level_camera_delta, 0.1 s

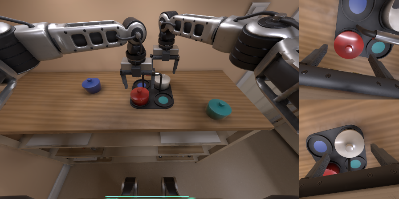R 71 292 466, 0 100 0, 100 0 1, 106. L -47 293 347, 0 100 0, 100 0 -1, 106. Base. Head 0 48. Camera 1276, 0 74 67, 100 0 0

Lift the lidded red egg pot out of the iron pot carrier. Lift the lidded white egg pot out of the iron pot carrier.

R500505500500500500500 L500505500500500500500 B500500500 E500500
